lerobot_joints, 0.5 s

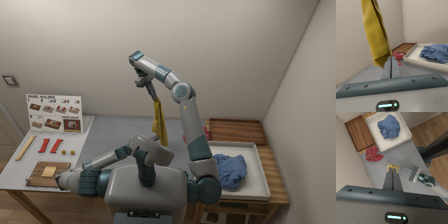R joints 121 -10 -110 47 -58 115 -4, 629 28 491, -13 -36 -92, -83 55 -10, 2. L joints 25 42 -54 125 14 -20 -149, 563 16 196, 60 -79 -12, -79 -61 1, 2. Torso joints 771. Base. Camera -355 -85 1349, 71 2 -70, 5 -100 2
{"right_j1.pos": 120.9, "right_j2.pos": -10.3, "right_j3.pos": -110.3, "right_j4.pos": 46.7, "right_j5.pos": -58.2, "right_j6.pos": 114.9, "right_j7.pos": -4.5, "right_grip.pos": 2, "left_j1.pos": 25.2, "left_j2.pos": 41.9, "left_j3.pos": -54.2, "left_j4.pos": 124.6, "left_j5.pos": 13.9, "left_j6.pos": -20.4, "left_j7.pos": -148.8, "left_grip.pos": 2, "t1.pos": 770.6, "forward.pos": 0.0, "left.pos": 0.0, "turn_left.pos": 0.0}

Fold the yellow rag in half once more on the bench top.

{"right_j1.pos": 122.5, "right_j2.pos": -10.3, "right_j3.pos": -113.6, "right_j4.pos": 47.6, "right_j5.pos": -55.0, "right_j6.pos": 112.9, "right_j7.pos": -5.1, "right_grip.pos": 0, "left_j1.pos": 46.6, "left_j2.pos": 49.5, "left_j3.pos": -75.3, "left_j4.pos": 119.8, "left_j5.pos": 29.5, "left_j6.pos": -8.2, "left_j7.pos": -150.6, "left_grip.pos": 0, "t1.pos": 769.6, "forward.pos": 0.0, "left.pos": 0.0, "turn_left.pos": 0.0}
